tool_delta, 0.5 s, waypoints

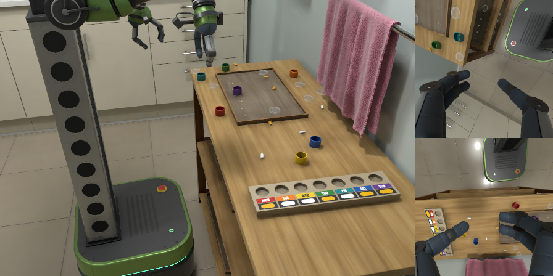R -14 438 1034, 0 100 2, -21 -2 98, 46, tips 0 -32 130, 12 31 130, -12 30 131. L -231 556 1527, 32 94 13, -87 34 -35, 49, tips 0 34 146, 12 -33 147, -12 -33 147. Base. Camera 1482, -1 55 83, 100 3 0

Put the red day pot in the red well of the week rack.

R500500500500500500501t500500500i500500500m500500500 L500500500499500500501t500500500i500500500m500500500 B490490567
